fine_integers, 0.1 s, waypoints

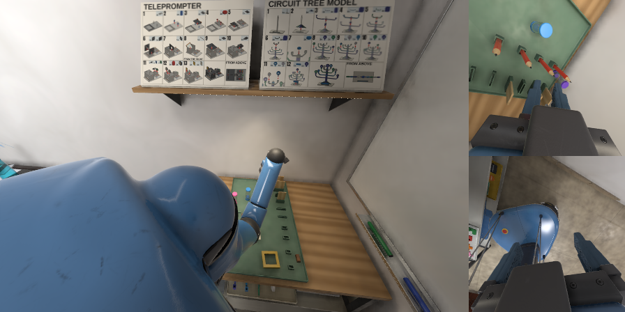R 227 -214 787, 0 0 -100, 0 -100 0, 94. L 536 543 961, 17 37 -91, 24 88 40, 23. Base. Head 60 35. Camera 74 76 1550, 41 71 -57, 87 -50 0
22723,-21432,78703,31404,1,-30,9400,53642,54266,96139,4131,29345,6024,2294,0,0,0,10486,6111

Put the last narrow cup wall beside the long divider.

22751,-21417,78727,31409,1,-30,9400,60079,48629,93640,7352,30337,5223,2294,-31,23,2,10486,6191
